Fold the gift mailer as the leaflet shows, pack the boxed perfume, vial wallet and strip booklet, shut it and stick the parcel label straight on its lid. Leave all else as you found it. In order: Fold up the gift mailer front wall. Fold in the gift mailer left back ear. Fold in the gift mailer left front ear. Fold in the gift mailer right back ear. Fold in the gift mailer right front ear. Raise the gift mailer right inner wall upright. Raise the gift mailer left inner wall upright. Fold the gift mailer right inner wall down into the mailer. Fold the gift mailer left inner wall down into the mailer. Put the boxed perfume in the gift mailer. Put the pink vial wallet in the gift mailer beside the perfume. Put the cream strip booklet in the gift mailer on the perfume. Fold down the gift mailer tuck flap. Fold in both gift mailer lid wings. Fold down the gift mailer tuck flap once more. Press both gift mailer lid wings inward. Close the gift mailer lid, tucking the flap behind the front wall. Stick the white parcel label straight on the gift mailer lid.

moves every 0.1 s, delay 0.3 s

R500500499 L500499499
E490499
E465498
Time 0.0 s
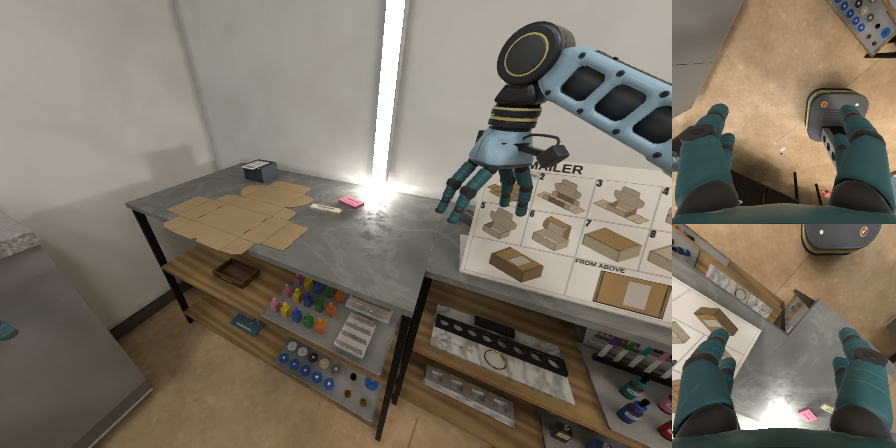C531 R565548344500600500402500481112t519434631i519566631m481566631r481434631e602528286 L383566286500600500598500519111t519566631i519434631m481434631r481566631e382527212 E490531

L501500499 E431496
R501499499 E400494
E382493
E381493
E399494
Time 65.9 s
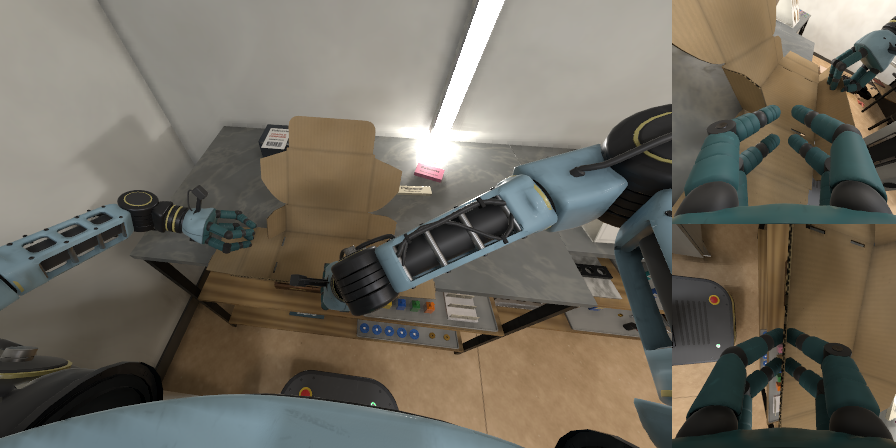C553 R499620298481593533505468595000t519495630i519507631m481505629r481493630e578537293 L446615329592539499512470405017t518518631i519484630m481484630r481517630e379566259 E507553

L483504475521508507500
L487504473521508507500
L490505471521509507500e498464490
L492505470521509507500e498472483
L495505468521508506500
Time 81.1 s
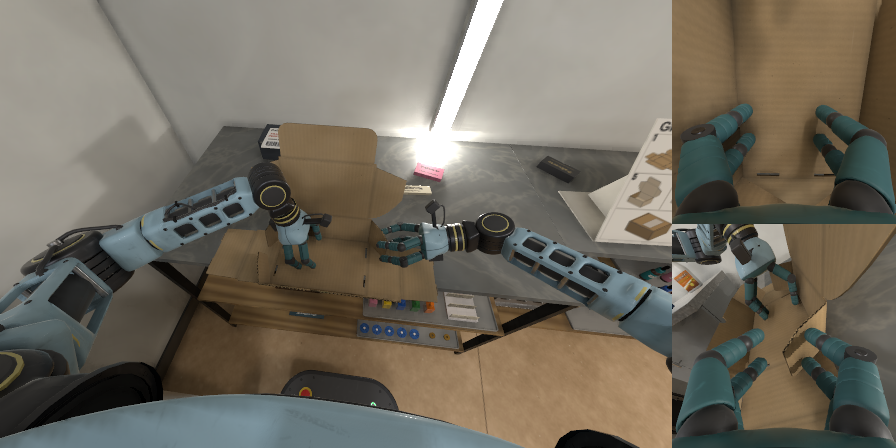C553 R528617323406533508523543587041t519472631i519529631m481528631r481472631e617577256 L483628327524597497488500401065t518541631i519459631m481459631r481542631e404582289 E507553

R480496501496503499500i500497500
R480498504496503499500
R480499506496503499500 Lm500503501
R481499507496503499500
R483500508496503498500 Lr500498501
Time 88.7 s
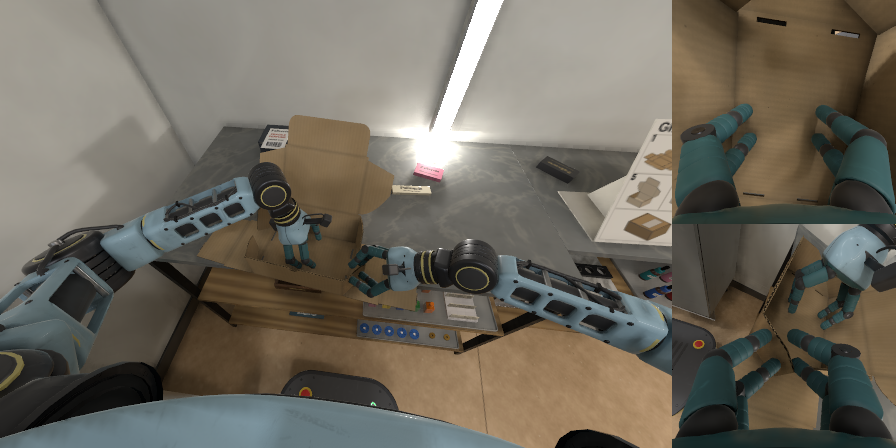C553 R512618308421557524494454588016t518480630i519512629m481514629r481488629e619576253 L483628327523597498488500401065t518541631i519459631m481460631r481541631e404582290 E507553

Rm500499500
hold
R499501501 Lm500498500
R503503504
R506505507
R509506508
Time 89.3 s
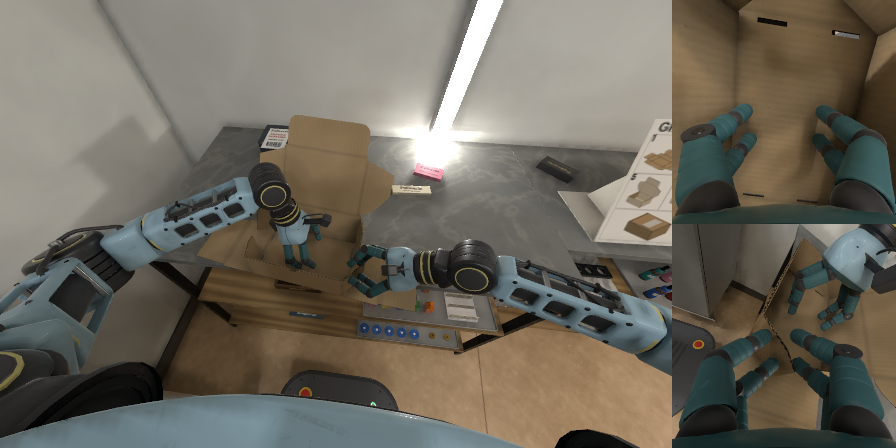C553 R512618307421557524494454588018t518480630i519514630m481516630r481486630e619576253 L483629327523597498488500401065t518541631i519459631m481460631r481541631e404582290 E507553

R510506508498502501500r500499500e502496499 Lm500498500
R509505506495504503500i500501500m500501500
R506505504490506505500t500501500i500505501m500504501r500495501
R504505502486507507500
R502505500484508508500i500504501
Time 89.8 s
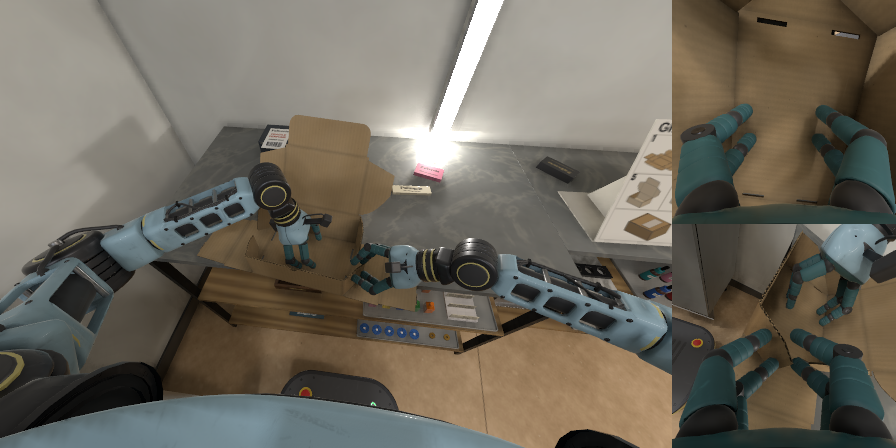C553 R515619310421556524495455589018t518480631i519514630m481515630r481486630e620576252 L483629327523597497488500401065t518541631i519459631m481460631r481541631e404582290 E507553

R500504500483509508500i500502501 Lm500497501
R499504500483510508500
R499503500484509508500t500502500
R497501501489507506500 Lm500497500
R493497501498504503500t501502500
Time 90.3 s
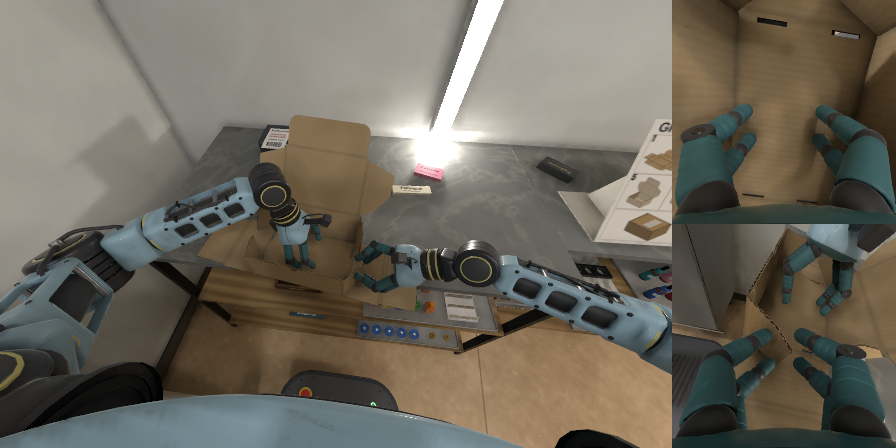C553 R516621310418553522507472596023t518480631i519519631m481518631r481481631e620577252 L483629327523597498488500401065t518541631i519459631m481460631r481541631e404582290 E507553

R489495502506501499500 Lm500496500
R487493501510500497500t501502500
R486493502512499497500 Lm500496500
R486493501511499497500t500502500
R488494501509499497500
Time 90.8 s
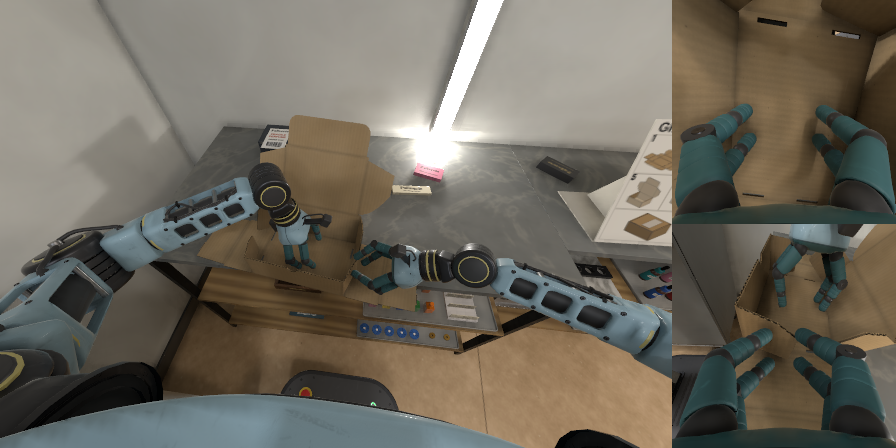C553 R514621311417551523515480597023t519481631i519519631m481519631r481481631e619577252 L483629327523597498488500401065t518541631i519459631m481460631r481541631e404582290 E507553

R492496501506499498500 Lm500496500
hold
Rt500499500
hold
Lm500496500
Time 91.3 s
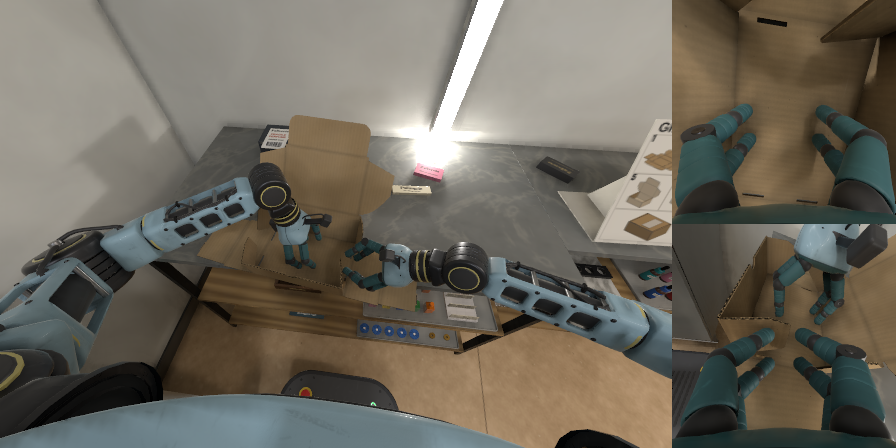C553 R510618312418550528513468594020t519483631i519519631m481519631r481481631e618578254 L483629327523597498488500401065t518541631i519459631m481459631r481541631e404582290 E507553

Rt500499500
R497500500499500500500
R493501501498499500500t499498500
R489501502497499500500e494503511 Lm500497500
R487502501498499500500 Lr500502501
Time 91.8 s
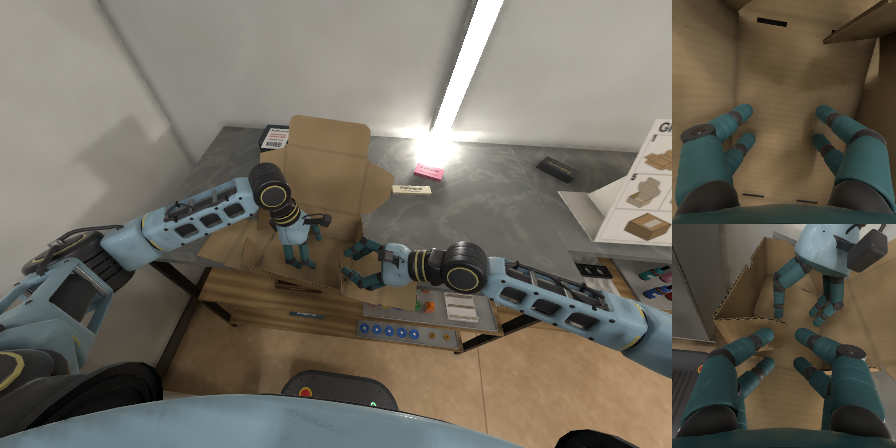C553 R510618312418550528512467594021t519482631i519519631m481519631r481481631e618579254 L483629327523597497488500401065t518541631i519459631m481458631r481541631e404582290 E507553

R486501500501499499500
R486500497504499499500 Lm500498500
R486499496506499498500
R485499494506498498500t501500500
R486500493507498497500
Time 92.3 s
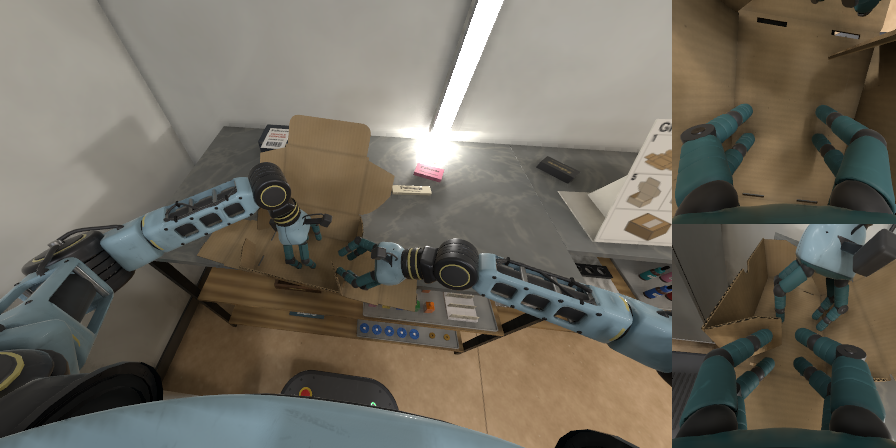C553 R506619312418551526511469594023t518480631i519519631m481519631r481481631e615580258 L483628327523597497488500401065t518541631i519459631m481457631r481541631e405582290 E507553

R486500492507498497500 Lm500500501
R488500493506499498500
R492499495 Lr500502500
Lm500501500
hold
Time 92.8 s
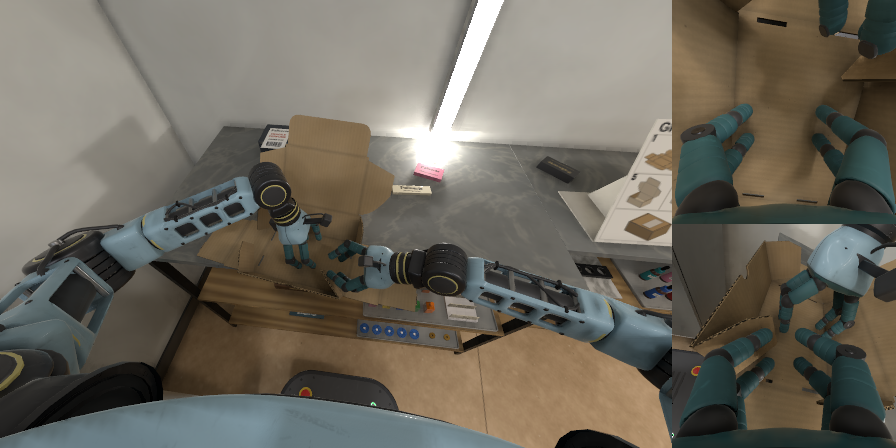C553 R501619310419551529508460592022t519481631i519519631m481519631r481481631e612584259 L483628327523597497488500401065t518541631i519459631m481457631r481541631e405582290 E507553

hold
Lm500501500
Rt500500501
R506499500501501500500
R518497501502502500500 Lm500502500
R529496499502503501500
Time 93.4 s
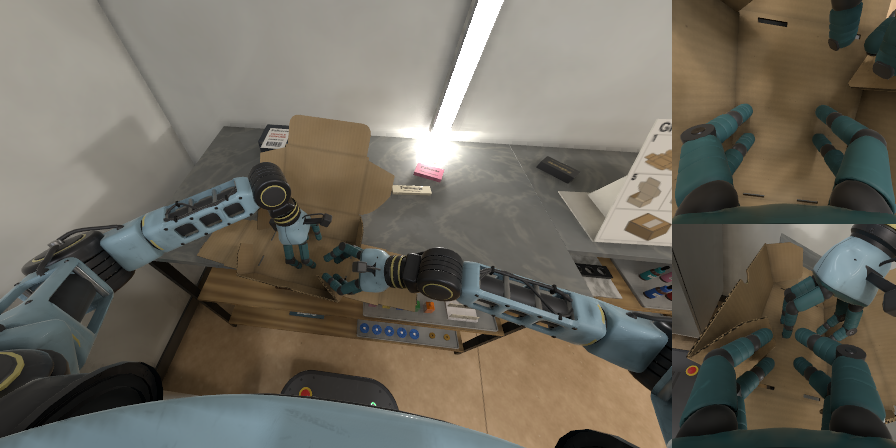C553 R499618309419551530507458591022t519481631i519519631m481519631r481481631e612584259 L483628327524597497488500401065t518541631i519459631m481458631r481542631e405582290 E507553

R537497495502504502500
R539498490502504502500 Lm500502500
R538498484503503501500 Lr500501500
R537496483504501500500t500500499 Lm500503500
R537494484505498499500
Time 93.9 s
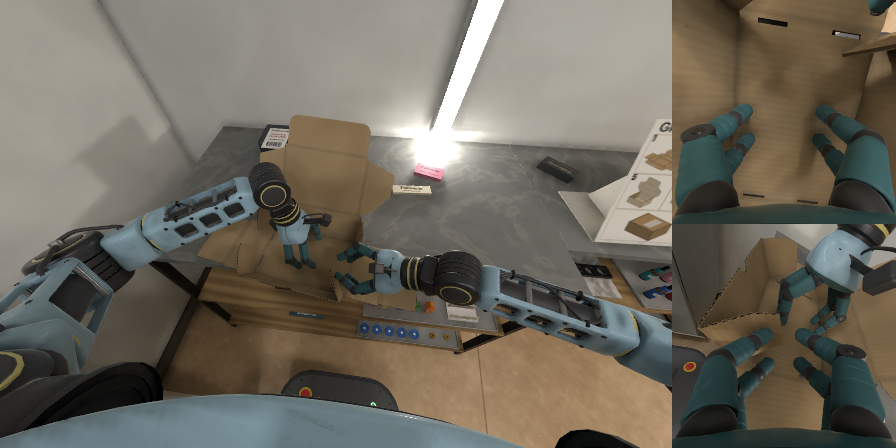C553 R509617308420549534511456589022t519481632i519519631m481519631r481481631e619579251 L483628327524597497488500401065t518541631i519459631m481458631r481542631e404582290 E507553

R531493489505497499500
R521494494504498500500 Lr500500501
hold
hold
Lm500504501
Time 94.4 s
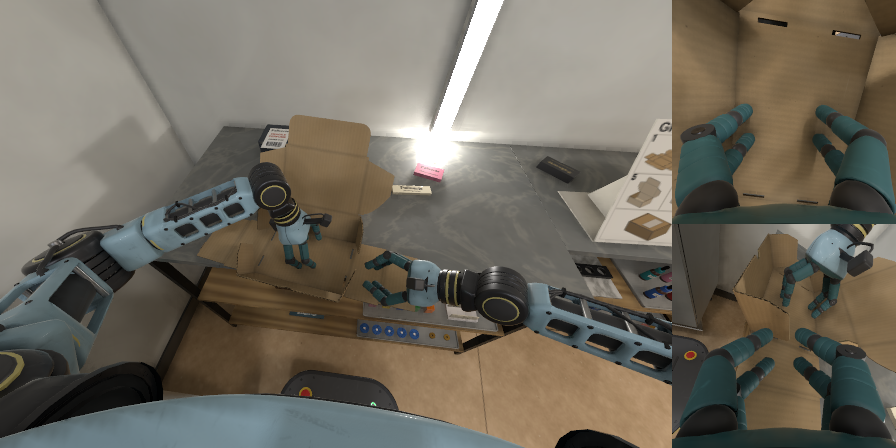C553 R523616303420547536510451587022t519481631i519519631m481519631r481481631e626567240 L483628327524597498488500401065t518541631i519459631m481458631r481542631e404582290 E507553

hold
hold
R511499495505496498500t500487500i500512500m500513500r500487500
R523498492510493497500t500486500i500514500m500514500r500486500
R531498490515490496500
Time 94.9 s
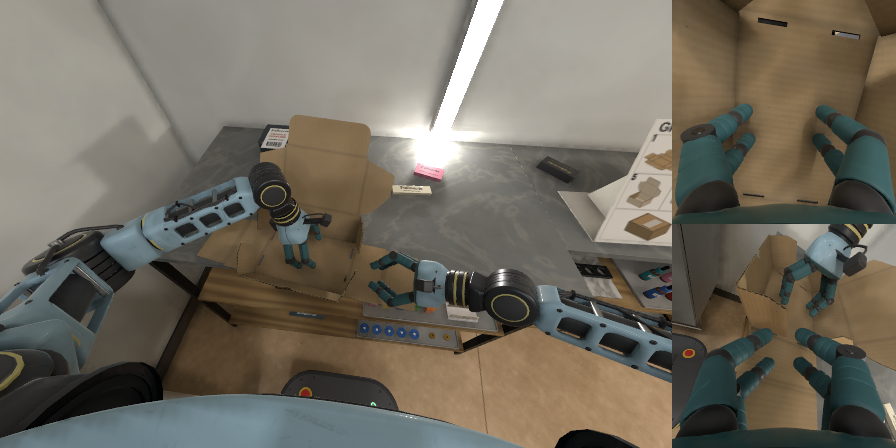C553 R524615303419547536510451586022t519481631i519519631m481519631r481481631e626566240 L483628327523597498488500401065t518541631i519459631m481459631r481542631e404582290 E507553

R532498490518489496500r500494500
R530499491519488496500m500503500 Lm500504500
R529500492519487496500 Lr500499500
R527501492519487496500
R526501492520487496500
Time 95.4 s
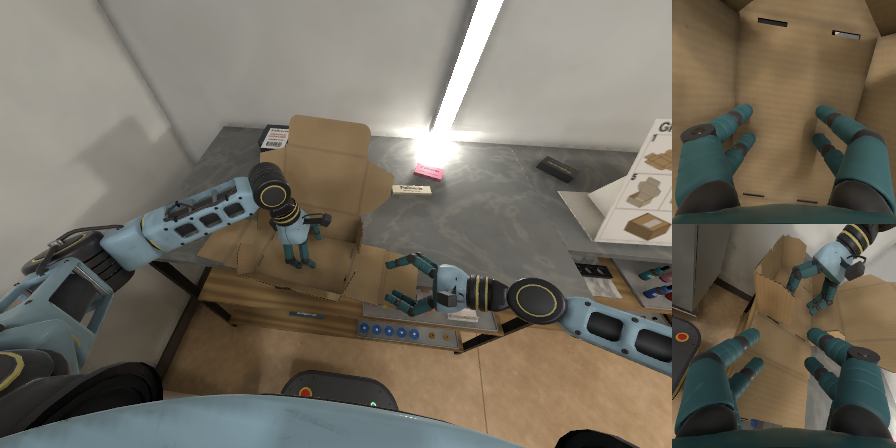C553 R535615300417544535497434575050t519467631i519533631m481532631r481468631e628560231 L483628327523597498488500401065t518541631i519459631m481459631r481542631e404582290 E507553

R525503492520487496500
R524505493520488496500
R524507493520488496500
R523509493519488495500
R521512493519487495500
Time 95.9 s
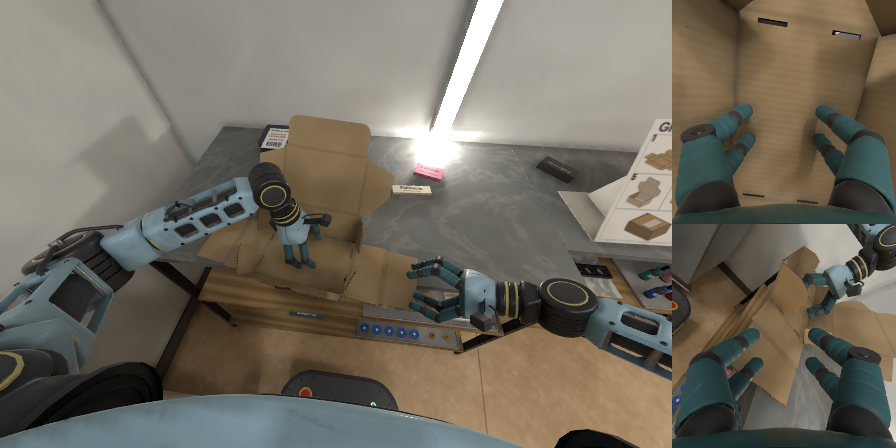C553 R544616297414541531483420557050t519467631i519533631m481533631r481467631e629554226 L483628327523597498488501401065t518541631i519459631m481459631r481542631e404582290 E507553

R519515493519487495500 Lm500504500
R517519493519487495500 Lr500498501
R515523494519487495500
R509528496517489495500
R503531498515490496500 Lm500503500
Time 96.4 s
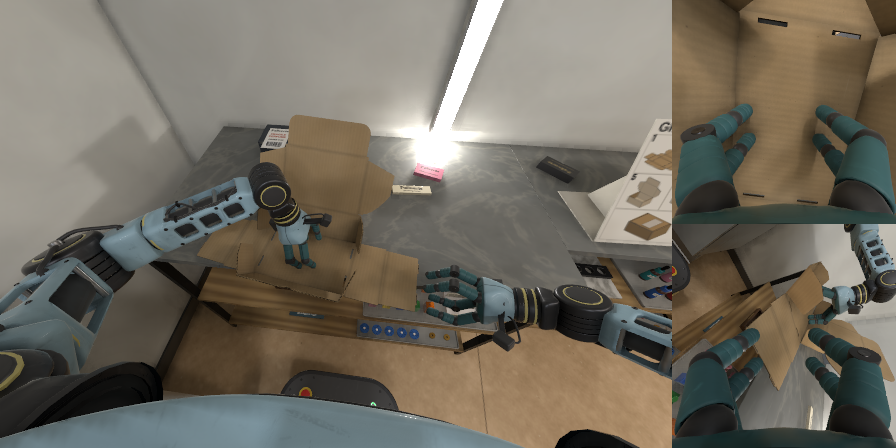C553 R553622294411538526469409528050t519467631i519533631m481533631r481467631e629554225 L483628327523597498488500401065t518541631i519459631m481459631r481542631e404582290 E507553

R499524499510493497500 Lm500503499r500498500
R498515499506496498500
hold
R499502499 Lm500502500
hold
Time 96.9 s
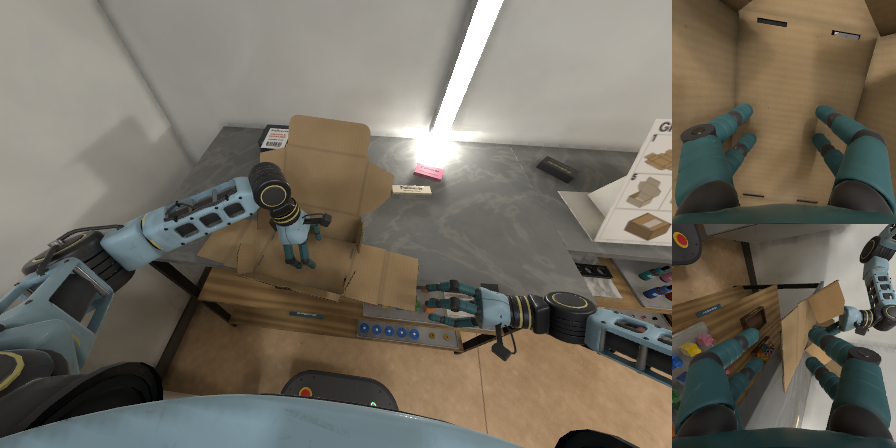C553 R554630294410537523464407510050t519467631i519533631m481533631r481467631e628560228 L483628327523597497488500401065t518541631i519459631m481460631r481541631e404582290 E507553

Lm500501501
R498500500 Lm500500501
R488503503
R477507506 Lm500499501
R467508509
R463507510e495520517
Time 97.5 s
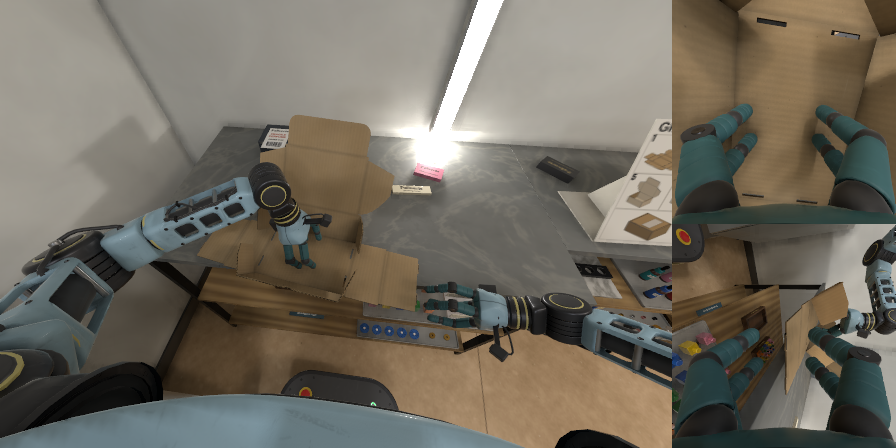C553 R554631294410538523463407509050t519467631i519533631m481533631r481467631e628561229 L483628327523597497488500401065t518541631i519459631m481461631r481541631e404582290 E507553

R471504507 Lm500498501r500499501
R482501504
hold
Lm500497500
Lm500496500
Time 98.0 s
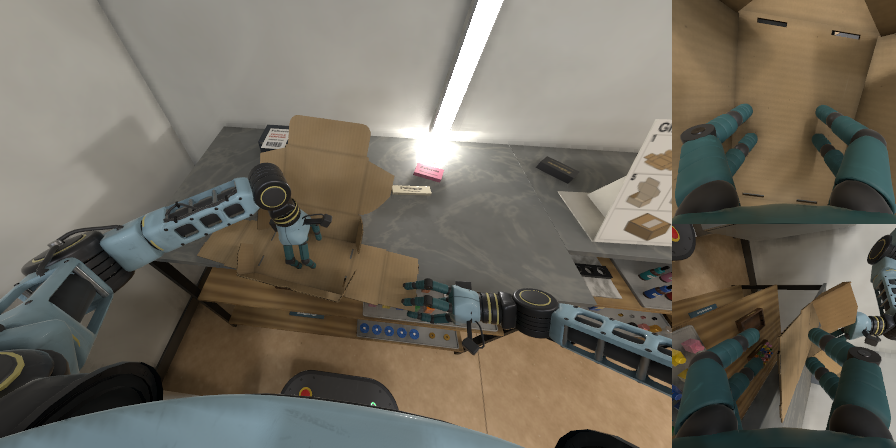C553 R542634297410538523463407509050t519467631i519533631m481533631r481467631e627568234 L483629327523597498488501401065t518541631i519459631m481461631r481541631e404582290 E507553

hold
Rt500505500i500495500m500495500r500505500 Lm500496500
hold
Rt500505500i500495500m500495500r500505500 Lm500495500
Rt500505500i500495500m500495500r500505500
Rt500505500i500495500m500495500r500505500
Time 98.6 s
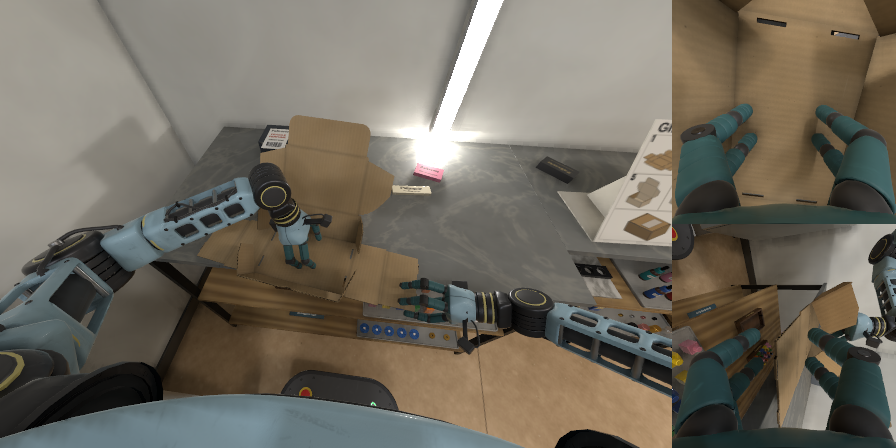C553 R542634297410538523463407509044t519470631i519530631m481530631r481470631e627568234 L483629327523597497488500401065t518541631i519459631m481461631r481541631e404582290 E507553

Rt500505500i500495500m500495500r500505500 Lm500495500
Rt500505500i500495500m500495500r500505500
Rt500504500i500495500m500495500r500505500
Rt500504500i500495500m500495500r500505500 Lr500500499
Rt500504500i500495500m500495500r500505500
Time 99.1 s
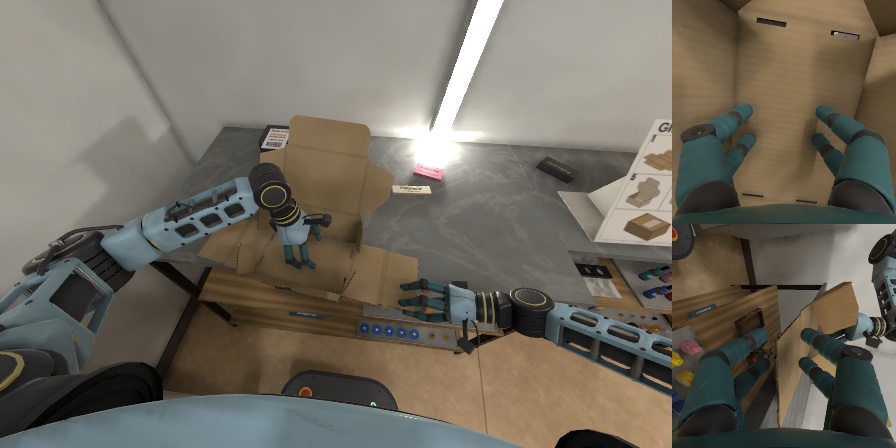C553 R542634297410538523463407509030t519478631i519524631m481524631r481477631e627568234 L483629327523597497488500401065t518541631i519459631m481459631r481541631e404582290 E507553

Rt500504500i500495500m500495500r500505500
Rt500504500i500495500m500495500r500505500 Lm500497500
Rt500504500i500495500m500495500r500505500 Lr500500501
Rt500504500i500495500m500495500r500505500
Rt500504500i500495500m500495500r500505500
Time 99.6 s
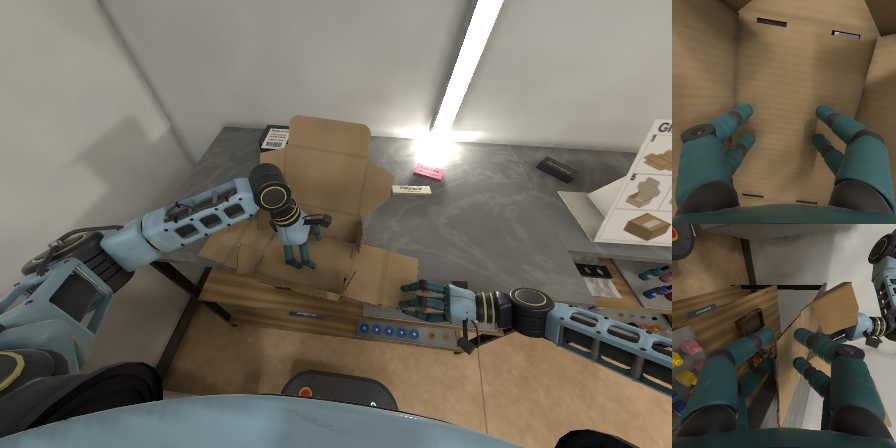C553 R542634297410538523463407509017t519484631i519517631m481517631r481484631e627568234 L483629327524597498488501401065t518541631i519459631m481458631r481541630e404582290 E507553

Rt500504500i500495500m500495500r500505500
Rt500504500i500495500m500495500r500505500
Rt500504500i500495500m500495500r500505500
Rt500504500i500499500m500500499r500505500 Lm500498500
Rt500505500m500501499r500500499
